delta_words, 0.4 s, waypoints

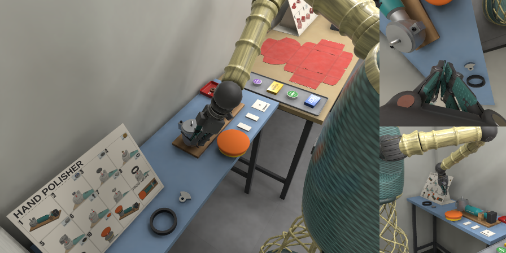R 0 753 684, -41 91 4, 15 11 -98, 4. Base. Camera 929, -3 71 71, 100 4 0

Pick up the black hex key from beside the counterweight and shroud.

R right 35 up 17 away 84 tipnear 6 cw 8 tipleft 24 close 4
